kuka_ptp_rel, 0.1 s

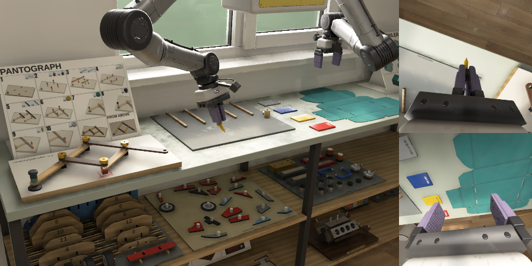R joints -36 17 35 132 34 -106 -12, 165 -447 189, 0 0 -100, 0 -100 0, 94. L joints -43 58 -48 137 13 -66 72, -43 223 123, -25 -20 -95, -16 97 -16, 6. Torso joints 502. Base. Camera -1130 929 600, 80 -47 -38, -50 -87 2

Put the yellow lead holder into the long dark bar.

R: PTP_REL {A1 0.04, A2 0.05, A3 0.07, A4 0.10, A5 0.08, A6 -0.15, A7 0.05}
L: PTP_REL {A1 -2.86, A2 4.85, A3 -0.61, A4 -0.86, A5 -10.06, A6 5.94, A7 3.77}
L: GRIP(0.0)
SET_torso({t1 -0.9})
